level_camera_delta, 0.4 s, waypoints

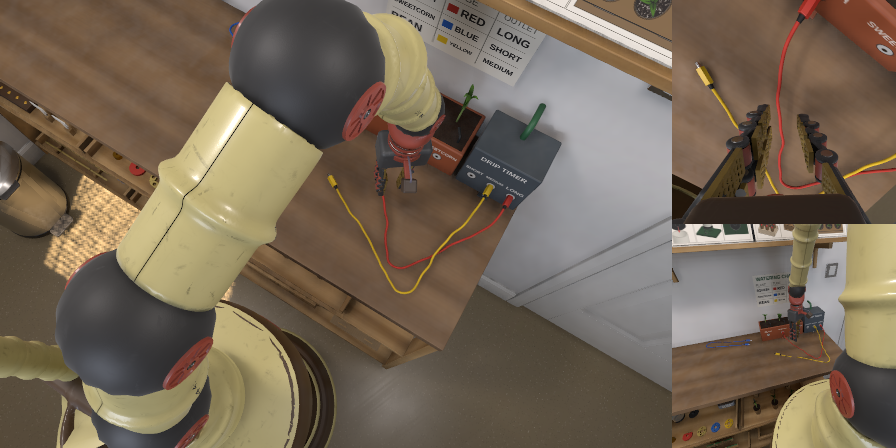R 147 890 418, 0 100 3, 100 0 9, 30. Base. Camera 986, 3 94 34, 100 -4 0

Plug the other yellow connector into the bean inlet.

R411522522500469501500
